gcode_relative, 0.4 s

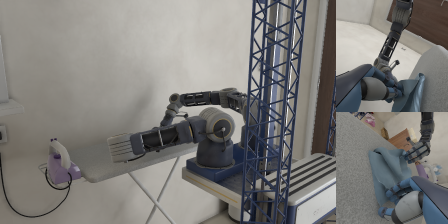R 780 -62 899, 17 15 -97, -50 86 5, 23, tips 13 22 104, 18 59 106, 4 57 105, -10 58 102. L 665 46 934, 36 -65 -67, -18 66 -73, 0, tips 11 -35 105, 18 -41 105, 4 -39 106, -10 -38 103. Camera -619 1012 1498, 76 -60 -25, -62 -79 0

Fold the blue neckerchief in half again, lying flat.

T1 G91 G1 X1.9 Y-2.4 Z8.6 A0.0 B0.0 C0.0 S32.3
T1 M100 (thumb) 0.0 -1.6 0.4
T1 M100 (index) 0.1 1.0 -0.3
T1 M100 (middle) 0.0 3.3 0.4
T1 M100 (ring) 0.0 2.6 0.0
